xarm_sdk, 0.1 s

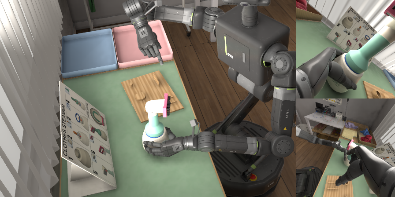R 428 -120 334, -33 22 -92, 51 86 3, 70, tips 15 -12 123, 15 102 125, 6 43 74, -10 41 66, -22 39 60. L 583 36 60, 17 -95 -26, -98 -17 -1, 96, tips 16 18 120, 22 -100 126, 5 -101 127, -12 -103 122, -28 -98 106. Base. Camera 1044 879 1192, -34 -64 -68, -83 54 -9
right.set_servo_cartesian([427.5, -119.5, 333.8, 178.3, -23.3, 149.7])
right.set_gripper_position(617)
right.move_thumb(14.9, -12.2, 123.0)
right.move_index(15.1, 101.7, 125.0)
right.move_middle(6.4, 43.4, 74.3)
right.move_ring(-9.7, 40.7, 65.9)
right.move_little(-21.6, 39.0, 59.7)
left.set_servo_cartesian([582.6, 36.5, 60.4, -176.8, -75.1, -83.1])
left.set_gripper_position(850)
left.move_thumb(16.2, 17.8, 120.5)
left.move_index(21.9, -99.7, 126.2)
left.move_middle(4.8, -101.2, 126.6)
left.move_ring(-11.7, -102.6, 122.0)
left.move_little(-28.3, -97.7, 105.9)
base.move(0.0, 0.0, 0.0)

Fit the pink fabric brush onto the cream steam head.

right.set_servo_cartesian([415.3, -139.4, 330.7, 178.5, -23.2, 151.8])
right.set_gripper_position(619)
right.move_thumb(15.6, -12.4, 123.0)
right.move_index(15.0, 104.4, 124.0)
right.move_middle(6.4, 43.4, 74.4)
right.move_ring(-9.7, 40.8, 66.0)
right.move_little(-21.4, 39.0, 59.7)
left.set_servo_cartesian([581.9, 34.7, 58.0, -179.3, -75.0, -80.7])
left.set_gripper_position(779)
left.move_thumb(13.9, 3.6, 123.6)
left.move_index(20.4, -85.6, 129.3)
left.move_middle(4.2, -91.8, 126.3)
left.move_ring(-11.5, -96.2, 123.2)
left.move_little(-28.2, -98.4, 105.6)
base.move(0.0, -0.2, 0.0)
